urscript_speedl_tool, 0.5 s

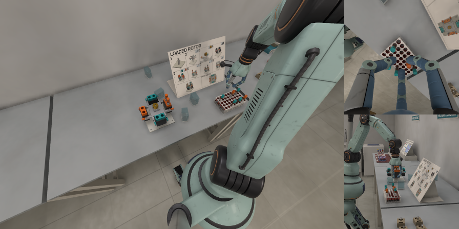R 338 493 484, -2 100 0, 71 1 70, 28, tips 0 -22 146, 19 11 147, -19 11 147. Base. Camera 665, 0 87 50, 100 0 0

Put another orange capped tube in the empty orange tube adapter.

speedl(in_tool([-0.056, 0.088, 0.079, -0.01, 0.00, 0.11]), a=5)
rq_move(205)
set_thumb([0.000, 0.000, 0.000])
set_index([0.000, 0.000, 0.000])
set_middle([0.000, 0.000, 0.000])
set_base([0.000, 0.000, 0.000])
